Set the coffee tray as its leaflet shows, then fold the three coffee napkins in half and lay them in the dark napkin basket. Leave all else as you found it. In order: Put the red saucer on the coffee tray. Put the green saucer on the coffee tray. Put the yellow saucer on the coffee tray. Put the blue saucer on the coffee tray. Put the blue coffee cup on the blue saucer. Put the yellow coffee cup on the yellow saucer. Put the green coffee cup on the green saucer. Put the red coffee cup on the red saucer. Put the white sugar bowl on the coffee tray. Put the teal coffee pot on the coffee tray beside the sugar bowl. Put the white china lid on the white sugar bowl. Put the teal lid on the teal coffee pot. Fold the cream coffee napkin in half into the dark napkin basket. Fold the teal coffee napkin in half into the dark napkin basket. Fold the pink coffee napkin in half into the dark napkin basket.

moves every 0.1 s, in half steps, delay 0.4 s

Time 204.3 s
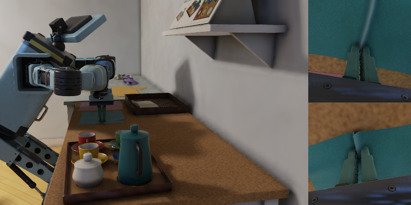C512 R439592600500600500401500483003e422534524 L431591646500600500401500484004e430532724

hold
hold
hold
hold
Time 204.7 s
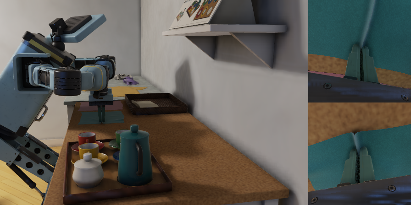C512 R439592600500600500401500483003e422534525 L431591646500600500401500484002e430532724

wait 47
R504498499 L502496500
R504486499 L502486500
R502476500500500500495 L502474500
R500468500 L502468502
R502462502 L505462503
R505456505 L507456507e497468507
R506448509e509472506 L508450509
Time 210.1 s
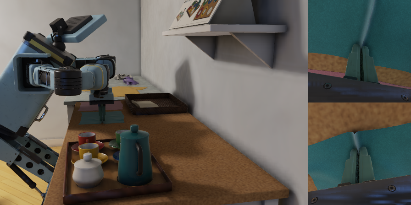C512 R439589600500600500401500483002e422533524 L431589646500600500401500484002e430530724

R506444511 L506448511500500502500
R508444511 L507448513
R510446510 L511448514
R516446517 L514446520
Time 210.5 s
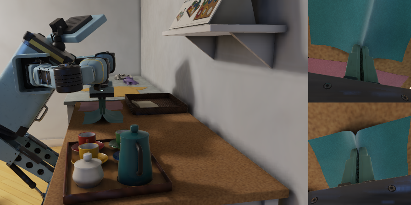C512 R440579601500600500401500483002e423529525 L432579648501600500401500484002e429524725

R521448524500500498500 L517450525502498498500
R525452536 L523452536
R529454543502500498500 L529454543502500498500
R533458547501500496500e533472543 L531456547502500498500
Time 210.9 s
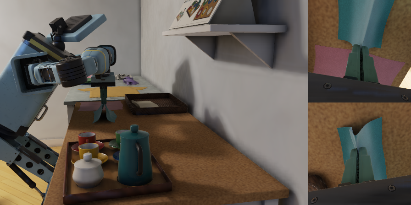C512 R442567603500600500401500483002e427524529 L435567651500600499401500484002e428519728

R535458544e529466545 L532458549501500496500
R535460546499498496500 L534458550501498496500
R538462550501498494500 L538460550501498496500
R542470551500500492500 L542468551503500493500
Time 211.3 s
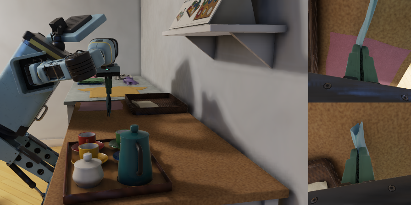C512 R449557612502600501401502483002e434519538 L440557659502600500401502483002e426514734

R549476552502500491500 L549474554502500491500
R553486553502498489500 L553484555502498489500e486494531
R557494552502498487500 L558494556502498487500e485492529
R561500553501500485500 L558498556504500487500e487500529
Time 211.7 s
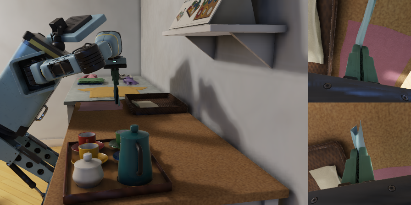C512 R455549622505600501402505483002e439514546 L447550669505600500402505483002e423512740

R565502553503500485500 L560498556503500485500e489504527
R565502551503500485500 L560502556503498485500e489506527
R565502551503500485500 L562504555503498485500e490504522
R565504551503500483500 L562504555503498485500
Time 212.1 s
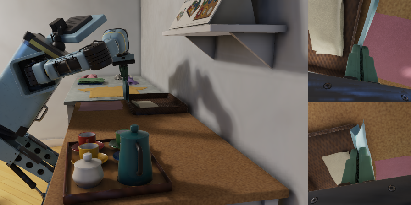C512 R467547633512599502402513482002e445512558 L459547681513599502402513482002e420510747

R565504551503498483500 L562504555503498485500
R564506549501498485500 L561504553503500485500
R566508544501500485500 L562506549505500485500
R567510540501500485500 L566510544504498487500
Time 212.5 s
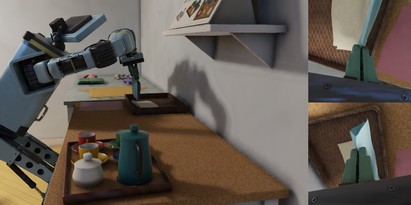C512 R482547646524597505405524482002e449511571 L474547694524597504405524482002e417512753

R568512536503500485500 L565512541504498487500
R567514532504500487500 L564512537504500487500
R566514528502500487500 L563512533504500487500e505504493
R566516524502500487500 L564514528502500487500
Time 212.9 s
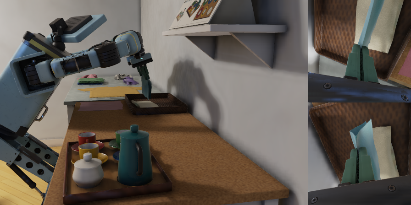C512 R496548657533594506408534482002e451512583 L487548704533594506408534482002e417514755

R565518522502500487500 L564514526502500487500
R567518522502500487500 L562518527504498489500
R565518522502502487500 L560516527504498489500
R563518522502502487500 L560516527502500489500
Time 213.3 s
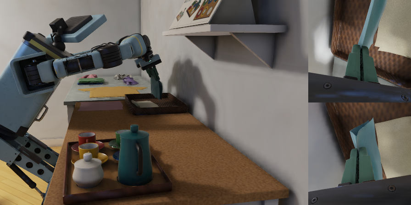C512 R510551664541591509411542482002e452514592 L501551711541591507411542483002e418516753

R561516521500500490500 L560514525502500489500
R550512517500500492500 L549512521502500489500
R534508510500500492500 L535508514
R519504503 L518504507501498496500
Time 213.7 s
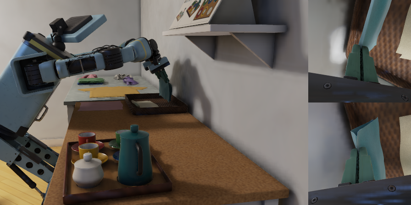C512 R523554670548587510414549484002e452517603 L514554717547588509414548484002e421519749

hold
hold
L500500500
hold
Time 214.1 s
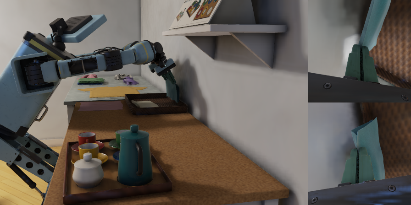C512 R531556673552585511417553483002e451519611 L522556720551585510416552484002e423521745

hold
hold
hold
hold
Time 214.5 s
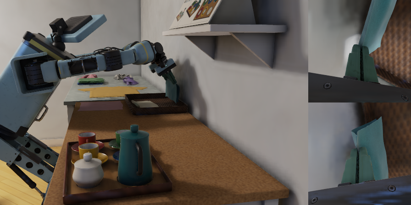C512 R531555673552585511417553483002e450519611 L522556720552585510417553484002e423521745

hold
hold
hold
hold
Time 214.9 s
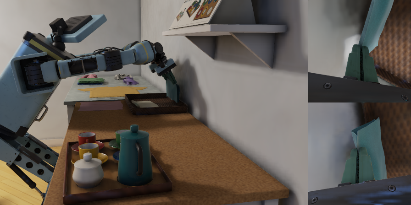C512 R531556673552585511417553483002e451519611 L522556720552585510417553484002e423521745

hold
hold
hold
hold
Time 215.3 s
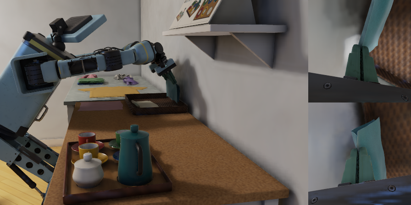C512 R531556673552585511417553483002e451519611 L522556720552585510417553484002e423521745

R499514496 L500514498
R497526496 L495526497
R493534497 L489532496
R487530496 L483528497e490504522
R477522494 L477522494
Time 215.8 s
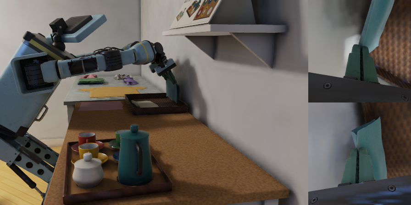C512 R531556673552585511417553483002e451520611 L522556720552585510417553484002e423522745

R470518493 L472516493
R470518492 L470516493
R470516493 L471516495
R470516493e503496473 L471518495
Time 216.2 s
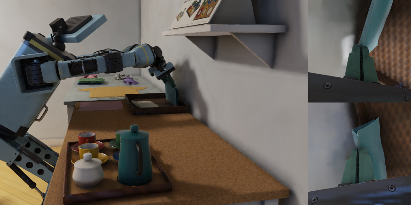C512 R528562673552585510417553483002e452522606 L519562720552585510417553484002e422523750

R472518493 L471518495
R474520493 L471520495
R474520493 L473520495
R474520493 L475520495
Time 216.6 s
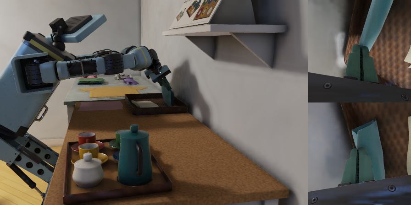C512 R522565671552585510417553484002e453522599 L513565718552585510417553484002e419525755

R472520493 L475518495
R472522493 L473520495
R475520495 L473522495
R475520495 L475522495
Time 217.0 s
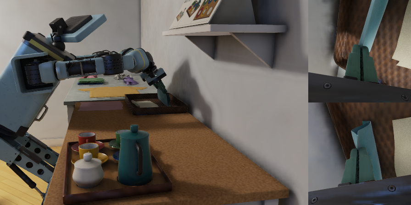C512 R516569670552585511417553483002e454523594 L507569717552585510417553484002e417527759

R477520494 L477520496
R477520496 L479520496
R477518496 L479522498
R477518496 L477522498
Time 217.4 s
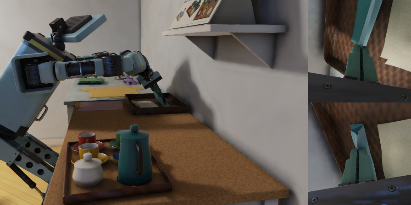C512 R510574669552585510417553483002e454525591 L501574716552585510417553484002e415529762

R479520496 L477520496
R481520496 L479518496
R481520496 L479520496e495502507
R479518496 L477520496
